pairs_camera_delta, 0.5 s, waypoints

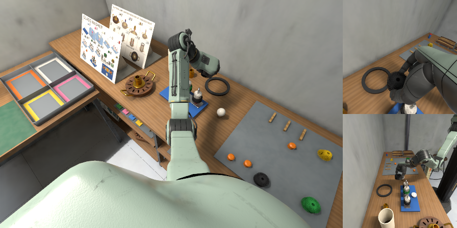R 184 -219 828, 14 19 97, 95 24 -18, 31, tips 19 22 149, 19 91 150, 8 54 76, -14 51 68. Base. Camera 767, 0 -57 -82

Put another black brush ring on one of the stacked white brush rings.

position x=-141 y=-34 z=+45 rotation rx=+0.5 ry=-1.5 rz=-1.6 grip=-15 thumb thumb_x=+1 thumb_y=+15 thumb_z=-3 index index_x=+3 index_y=-16 index_z=-3 middle middle_x=+0 middle_y=-1 middle_z=+1 ring ring_x=+0 ring_y=+0 ring_z=+0 | base forward=+0 left=+0 turn_left=+0.0
